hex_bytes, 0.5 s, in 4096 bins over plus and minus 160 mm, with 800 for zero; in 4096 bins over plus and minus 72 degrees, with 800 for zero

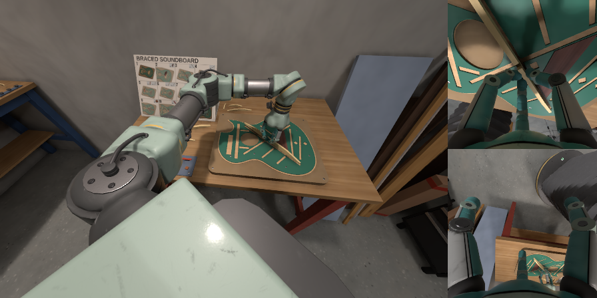R 428 310 -73, 0 100 0, -91 0 42, 142, tips 0 -82 147, 71 41 147, -71 41 147. L 202 480 460, -6 100 -4, 76 7 64, 5, tips 0 14 147, 7 -5 146, -7 -5 145. Base. Head 45 50. Camera 530, 0 77 64, 100 0 0

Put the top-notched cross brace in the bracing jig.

8008008008008008000008008008008008008008008008008198038807E88097F1FFF800800800800800800800800800800800800800800
